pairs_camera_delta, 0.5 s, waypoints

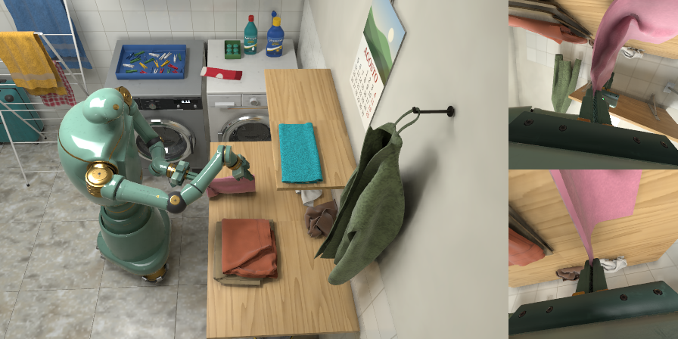R -17 37 1787, 53 49 69, -6 -79 61, 3. L -250 43 1775, 96 26 -12, 28 -76 59, 4. Base. Camera 2450, 3 -60 -80

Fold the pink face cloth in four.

R: position x=+0 y=+63 z=+10 rotation rx=+0.0 ry=+0.0 rz=-0.1 grip=-3 | L: position x=+0 y=+62 z=+13 rotation rx=+0.0 ry=+0.1 rz=+0.3 grip=-4 | base forward=+0 left=+0 turn_left=+0.0
